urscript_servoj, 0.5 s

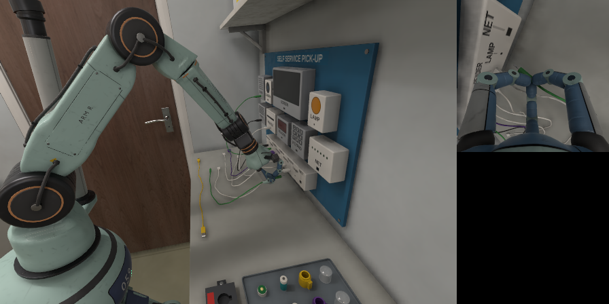R joints -23 30 106 116 -17 81, 556 184 118, 51 -2 -86, -86 1 -51, 4, tips 0 -12 130, 8 2 134, -9 2 134. Torso joints 255. Base. Camera 320 -439 539, 12 90 -42, 98 -17 -9
servoj([-0.3968, 0.5211, 1.8418, 2.0303, -0.2970, 1.4188])
rq_move(248)
set_thumb([0.000, -0.012, 0.130])
set_index([0.008, 0.002, 0.134])
set_middle([-0.009, 0.002, 0.134])
set_torso([0.255])
set_base([0.000, 0.000, 0.0000])

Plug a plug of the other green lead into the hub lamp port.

servoj([-0.3780, 0.6001, 1.7319, 2.1127, -0.2879, 1.3189])
rq_move(255)
set_thumb([0.000, -0.012, 0.131])
set_index([0.001, 0.001, 0.129])
set_middle([0.000, 0.000, 0.129])
